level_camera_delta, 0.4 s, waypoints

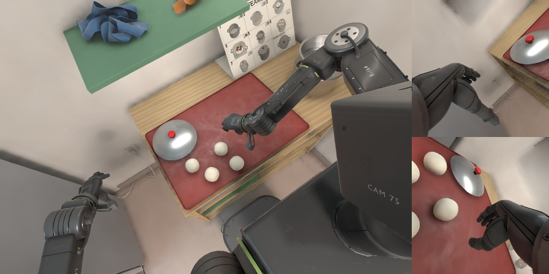R 22 696 375, 6 98 21, -91 -3 42, 36, tips 12 15 104, 18 64 105, 3 64 105, -10 64 102, -23 65 92. L -389 586 128, -4 100 8, 41 9 -91, 81, tips 13 10 103, 18 -89 104, 3 -90 105, -11 -90 102, -24 -88 86. Base. Camera 793, -11 89 45, 99 13 0

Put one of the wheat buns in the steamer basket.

R444519458502486495501t501500500i500500500m500500500r500500500l500500500 L500500500500500500500 B500500500
